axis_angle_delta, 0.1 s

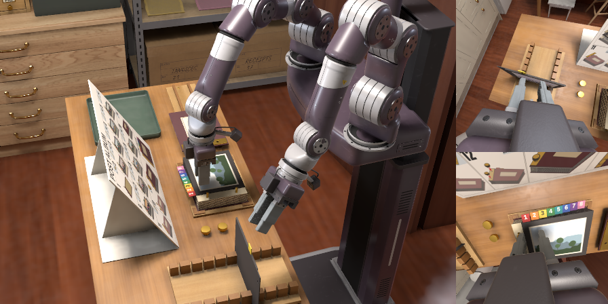R 454 46 950, 0 0 -100, -5 -100 0, 28. L 412 349 1050, 58 19 -79, 8 -98 -18, 28. Base. Camera 842 1343 2129, -26 -73 -63, -95 32 2

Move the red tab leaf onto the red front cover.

right position: 0.1 0.0 0.0; rotation: 0.71 -0.69 -0.13 0.1
left position: 0.0 1.2 -0.1; rotation: -0.11 -0.99 0.00 7.4
base: 0.0 0.0 0.0
